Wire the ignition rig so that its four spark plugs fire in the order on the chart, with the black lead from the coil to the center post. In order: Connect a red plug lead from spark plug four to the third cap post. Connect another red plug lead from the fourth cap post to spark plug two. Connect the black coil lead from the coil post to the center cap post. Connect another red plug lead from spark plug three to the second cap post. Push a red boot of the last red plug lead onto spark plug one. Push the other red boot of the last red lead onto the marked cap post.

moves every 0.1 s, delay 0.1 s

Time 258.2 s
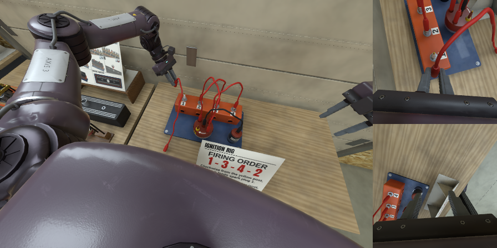C562 R612590300486599497522500402054e617509227 L485625379545585473445502416016e425544330

L515499488493493491500
L517503487494494491500
L518507488495495491500
L514506491497496494500
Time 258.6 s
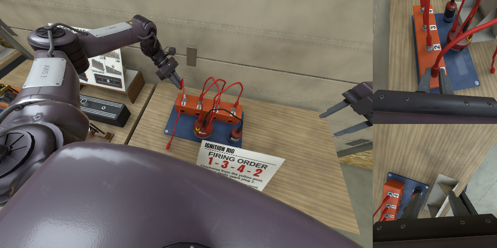C562 R612590300486599497522500402054e617509227 L493625375559575470454500411016e420549328

L509503494498498496500
L504501496499499498500
hold
hold
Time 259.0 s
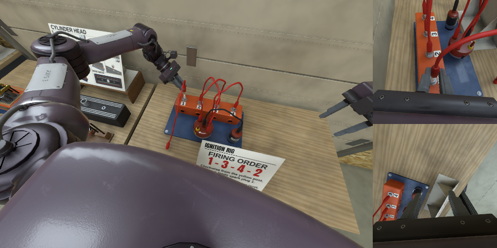C562 R612590300486599497522500402054e617509227 L496627373564571470457500410016e419553327

hold
hold
hold
L500500498
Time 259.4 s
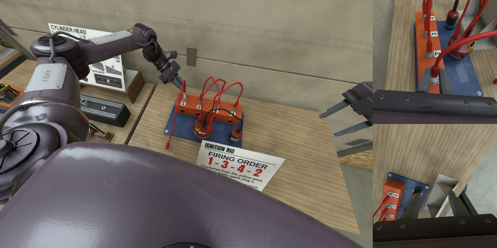C562 R612590300486599497522500402054e617509227 L496627373564571470457500410016e418553327

hold
hold
L499499498
hold
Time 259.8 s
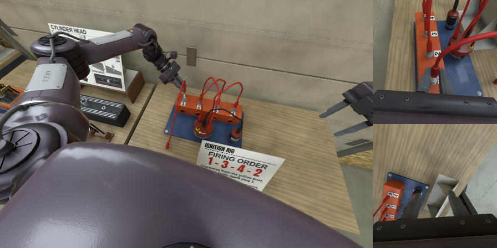C562 R612590300486599497522500402054e617509227 L496627373564571470457500410016e418553327

hold
L500502500
L500505501
L500507500
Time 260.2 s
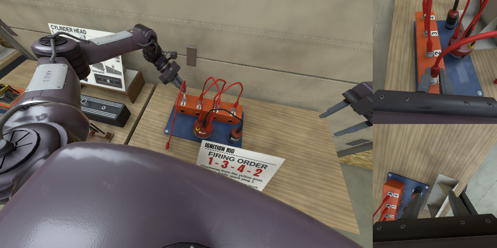C562 R612590300486599497522500402054e617509227 L496628373564571470457500410016e419554328

L500507499
L500505498
L500504498
L499505499
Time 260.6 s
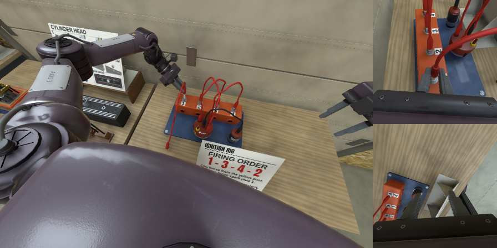C562 R612590300486599497522500402054e617509227 L496631373564571470457500410016e420555328

L499505499
L500505498
L500506498
L499506498
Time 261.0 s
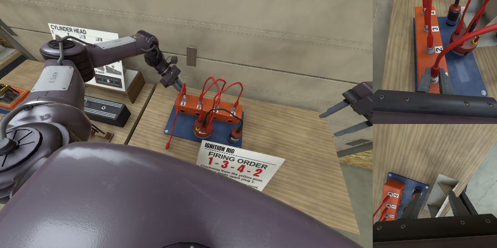C562 R612590300486599497522500402054e617509227 L496634373564571469457500410016e421556328

L499505499
L499506499
L499508499
L499509499
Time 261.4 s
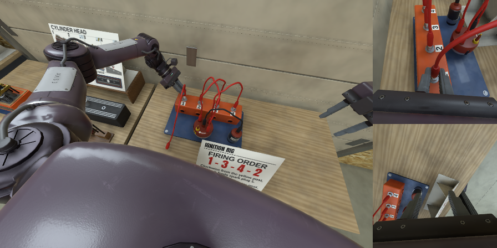C562 R612590300486599497522500402054e617509227 L496636374564570469457500410016e422557329

L499507499
L499508499
L499509499
L499510499
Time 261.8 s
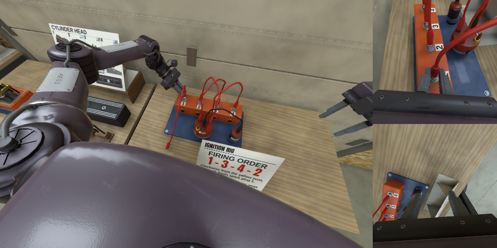C562 R612590300486599497522500402054e618509228 L496637374565570469457500410016e423558329

L499511499
L499510498
L499509498
hold
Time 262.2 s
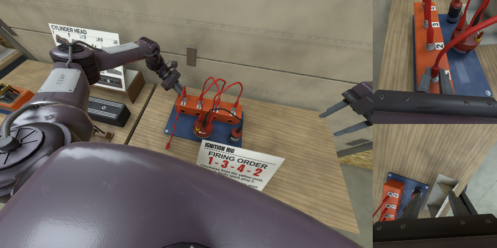C562 R612590300486599497522500402054e617509228 L496639374565570469457500410016e423559329

hold
hold
L499506499
L499503499
L499501499
